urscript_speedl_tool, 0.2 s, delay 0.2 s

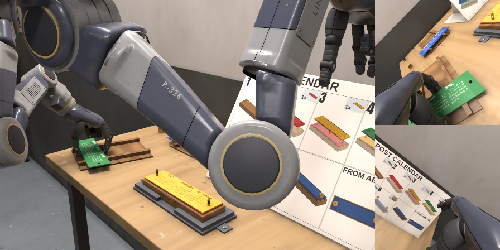R 238 118 566, 0 100 0, 77 0 63, 96, tips 15 -12 123, 24 105 124, 6 106 125, -10 40 66, -22 39 60. L -267 419 984, 0 100 0, -91 0 -42, 54, tips 15 -9 124, 24 -78 126, 6 -78 126, -10 -41 66, -21 -39 59. Base. Camera 441, 0 33 94, 100 1 0

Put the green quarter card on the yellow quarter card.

speedl(in_tool([0.000, 0.000, 0.000, 0.00, 0.00, 0.00]), a=5) # right
rq_move(0) # right
set_thumb([0.000, 0.000, 0.000]) # right
set_index([0.000, 0.000, 0.000]) # right
set_middle([0.000, 0.000, 0.000]) # right
set_ring([0.000, 0.000, 0.000]) # right
set_little([0.000, 0.000, 0.000]) # right
speedl(in_tool([-0.002, -0.003, -0.032, 0.00, 0.00, 0.00]), a=5) # left
rq_move(154) # left
set_thumb([0.000, -0.007, -0.002]) # left
set_index([0.000, 0.006, -0.002]) # left
set_middle([0.000, 0.000, 0.000]) # left
set_ring([0.000, 0.000, -0.005]) # left
set_little([0.000, 0.000, 0.000]) # left
set_base([0.000, 0.000, 0.00])
